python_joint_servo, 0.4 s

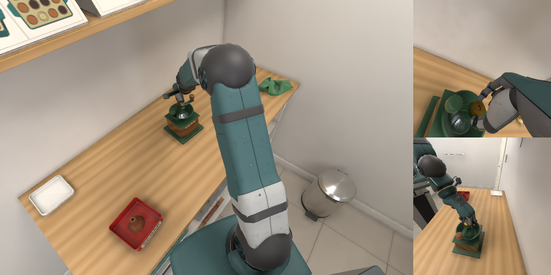R joints 1 37 94 12 0, 701 -1 177, 1 0 -100, 100 -2 1, 18, tips 11 24 124, 20 69 125, 6 45 71. Torso joints 737. Camera 10 145 803, 58 -23 -78, -37 -93 0
arm.servo_j([0.025, 0.645, 1.643, 0.201, -0.001])
arm.gripper.move(0.018)
arm.move_thumb(0.011, 0.024, 0.124)
arm.move_index(0.020, 0.069, 0.125)
arm.move_middle(0.006, 0.045, 0.071)
torso.move(0.737)

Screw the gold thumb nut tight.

arm.gripper.move(0.000)
arm.move_thumb(0.005, 0.040, 0.123)
arm.move_index(0.027, 0.053, 0.123)
